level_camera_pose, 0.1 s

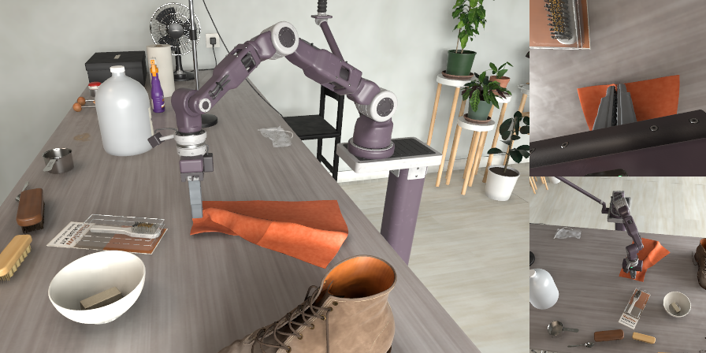R -158 485 803, 2 100 -9, -12 10 99, 3. Camera 510, 0 44 90, 100 0 0
R461621451502600491488510599003

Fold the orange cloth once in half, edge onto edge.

R461618448501599489491511599006
